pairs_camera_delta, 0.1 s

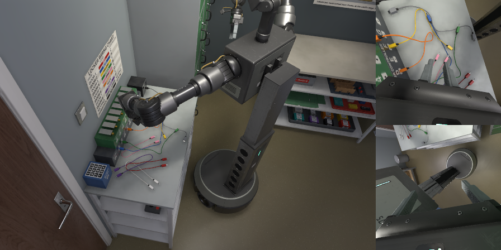R 270 -536 1578, -12 95 29, 1 -30 96, 110. L -239 -10 1523, 25 34 91, 73 55 -40, 26. Base. Camera 1348, 5 -63 -77

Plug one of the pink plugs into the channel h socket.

R: position x=+0 y=+0 z=+0 | L: position x=+8 y=+20 z=+44 rotation rx=-0.7 ry=+7.1 rz=+8.7 | base forward=+0 left=+0 turn_left=+0.0
